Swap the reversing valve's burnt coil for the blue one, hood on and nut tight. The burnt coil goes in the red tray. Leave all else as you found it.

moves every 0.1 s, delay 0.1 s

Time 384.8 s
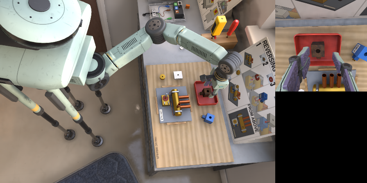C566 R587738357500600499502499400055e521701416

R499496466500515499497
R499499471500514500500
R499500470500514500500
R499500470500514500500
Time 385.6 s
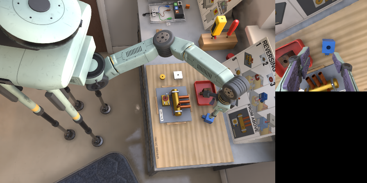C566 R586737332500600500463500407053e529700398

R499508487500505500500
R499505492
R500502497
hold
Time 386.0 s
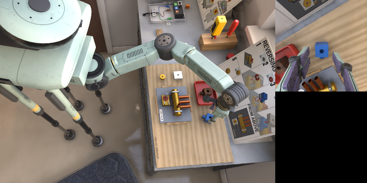C566 R586740327500600500459500409053e531702395

R500500500
R500501500
R500505500
R500511500
R500515500
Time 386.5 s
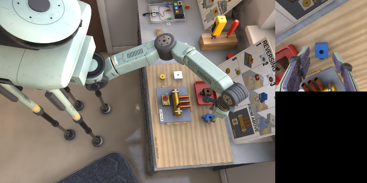C566 R586741327500600500459500409053e531702395

R499516500499499500500
R499515500
R499514500
R500508500
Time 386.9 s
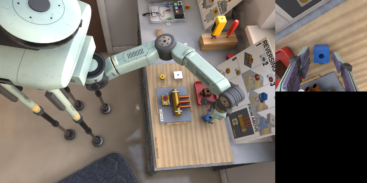C566 R586748327500600500459500409053e531705396

R500503500
hold
hold
R500500500500499500476
hold
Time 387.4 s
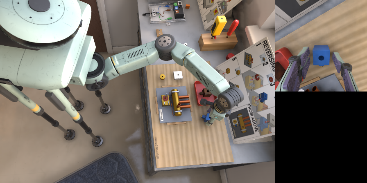C566 R586749327500600499459500409053e531706397

R500500500500500500500
hold
hold
hold
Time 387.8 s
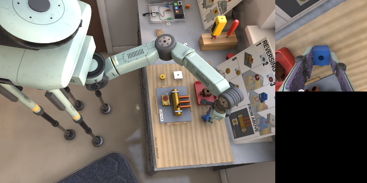C566 R586749327500600499460500408036e531706397

hold
R500500500500500500493
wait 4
R500495500
R499490499
R499486499
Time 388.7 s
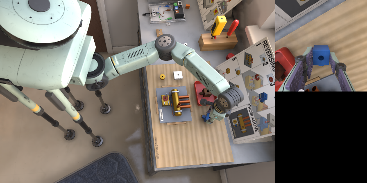C566 R586749327500600500460500408036e531706397

R499486500500499500500
R498485501500495500500
R496484502500490500500
R495483503500487500500
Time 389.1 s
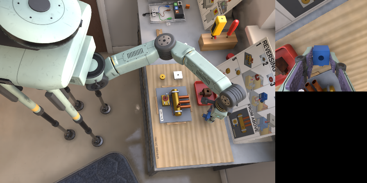C566 R586743327500600499462499407036e531703396

R495484503500486500500
R495484502501486501500
R495484501501487501500
R494483501500486500500
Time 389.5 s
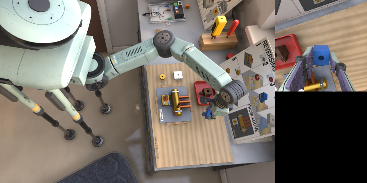C566 R583736328500600500481500402036e529699396

R493485502500486500500
R489487505500485500500
R484489507500484500500
R482491510500483500500
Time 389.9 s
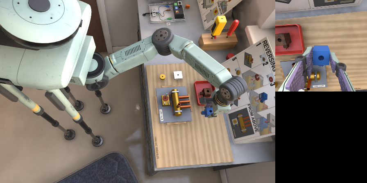C566 R581731329500600500499500400036e527695397

R482491510500482501500
R482491509500482501500
R483491509500483500500
R482490508500483500500
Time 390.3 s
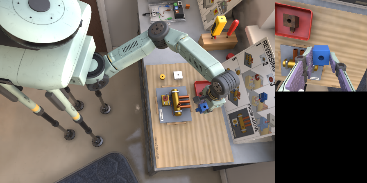C566 R573727333500600500527500404036e523692404

R482491508500483501500
R483495508500483501500
R484498508500483501500
R485499508500484500500
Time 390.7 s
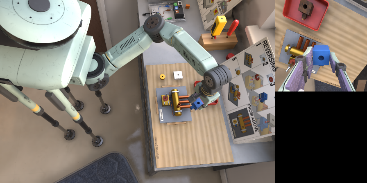C566 R565723336500600500550500413036e519688410

R485499507500484500500
R485499507500484500500
R485499507500484501500
R485499508500483501500e491497511
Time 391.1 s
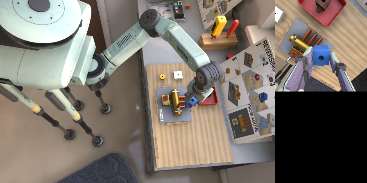C566 R559723339500600500569500427036e514685414

R485499508500483501500e495504511
R485499508500483500500
R486499508501484500500
R485499507501484500500
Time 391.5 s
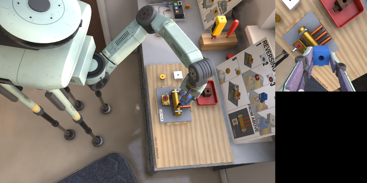C566 R553723343500600500585500447036e511685419

R485499508500484500500e493503511
R485500508499484500500e497510512
R484501508500483501500
R484500508500484501500
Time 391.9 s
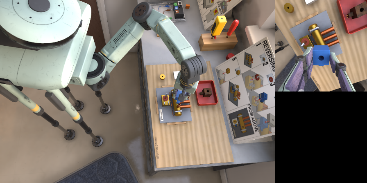C566 R546723346501600500595499468036e507686424

R484499508500484500500
R486501507500486500500
R488503506500489501500
R490504505500491501500e495503507
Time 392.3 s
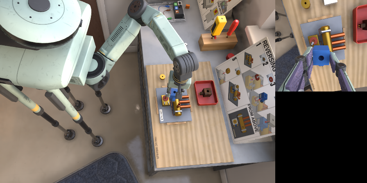C566 R540723349500600500599500490036e502683428

R490504505500491500500e498507507
R490504505500491500500e499508507
R490503505500491500500e498507506
R493501503
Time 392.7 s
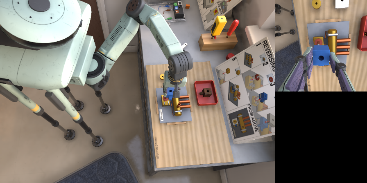C566 R536725351500600500600500503036e500685431

hold
hold
hold
R500501500
R500502501
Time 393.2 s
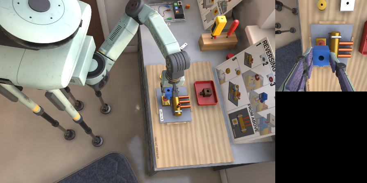C566 R534725352500600500600500508036e499687432

R500503502
R500503502
R500504501500499501500
R500505500
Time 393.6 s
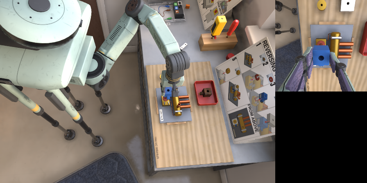C566 R534727352500600500600500508036e499687433

R500506500500500500500
R499506500
R499506500
R500506500
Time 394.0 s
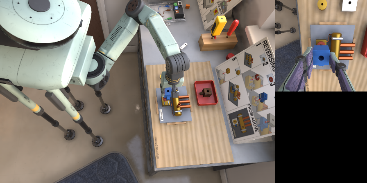C566 R534729352499600500600501508036e499688433

R500506499
R500505499
R500503500
R500501500
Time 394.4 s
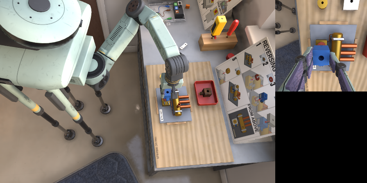C566 R534732352499600500600501508036e500689434

hold
hold
R500500500
R500502501
R500504501
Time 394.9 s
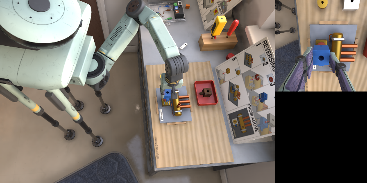C566 R534732352500600500600500508036e500689434

R500504501
R500504500500500499500
R500505500
R500505500
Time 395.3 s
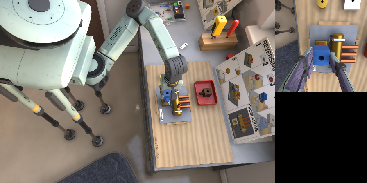C566 R534734352500600500600500508036e500690434

R500505500
R500505500
R500505501
R500505501
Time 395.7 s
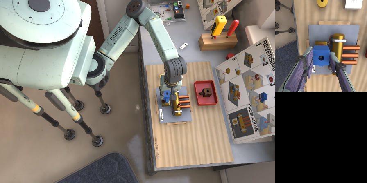C566 R534736352500600500600500508036e500691435

R500505500
R500505500
R500505500
R500505500
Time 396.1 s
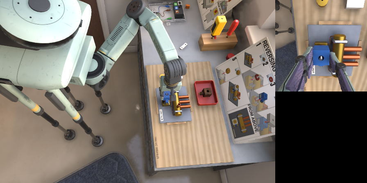C566 R534739352500600500600500508036e500692435

R500505500
R500504500
R500503500
R500502500
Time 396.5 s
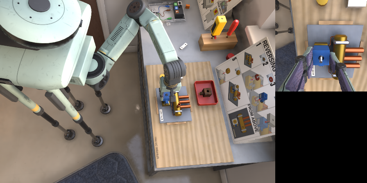C566 R534741352500600500600500508036e500693435

hold
R500501500
R499502500
R499502500
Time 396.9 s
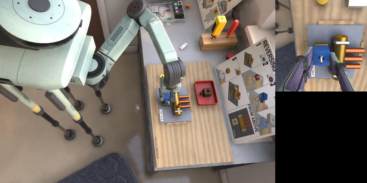C566 R534742352500600500600500508036e500693436

R500502500
R500503500
R500500500
hold
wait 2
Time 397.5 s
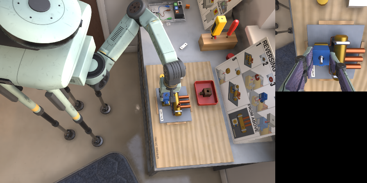C566 R534742352500600500600500508036e500693436

hold
hold
R500500500500500500515
hold
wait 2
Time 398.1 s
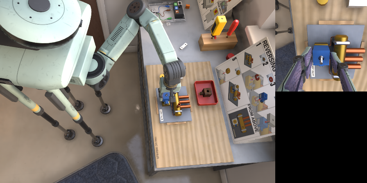C566 R534742352500600500600500508046e500693436

hold
hold
R500499500
R500493500
R500486500
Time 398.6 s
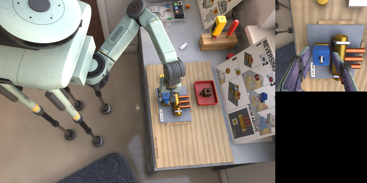C566 R534741352500600500600500508051e500693436

R501482500
R501482500
R501483500
R501485500
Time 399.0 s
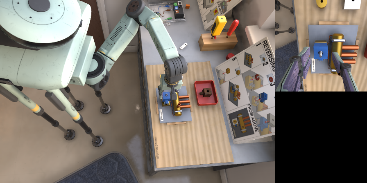C566 R534734352501600500600499508051e500691435

R500490500
hold
hold
hold
R505499509500500501507
